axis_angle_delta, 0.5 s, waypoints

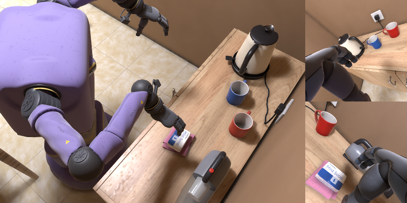R 511 -314 174, 0 0 -100, 78 -63 0, 83, tips 16 -10 104, 26 91 107, 7 91 107. L 484 -12 347, 0 0 -100, -100 0 0, 83, tips 17 11 104, 26 -92 107, 7 -92 107. Camera 419 -729 1081, 4 50 -87, 99 -11 -2

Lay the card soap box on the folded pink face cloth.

done
